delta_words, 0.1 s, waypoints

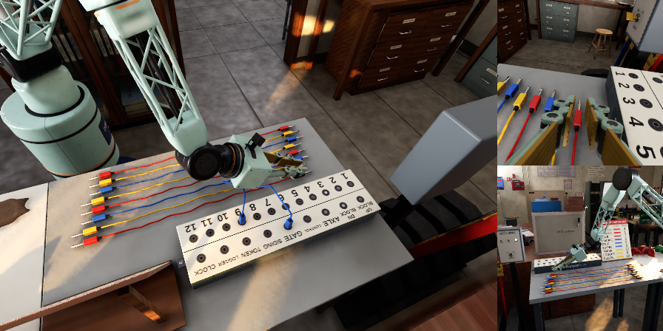R 178 643 502, 80 50 33, 38 0 -93, 19. Base. Camera 700, 4 79 62, 100 -5 0

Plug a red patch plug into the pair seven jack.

R left 2 down 13 near 1 tipaway 0 B500500500
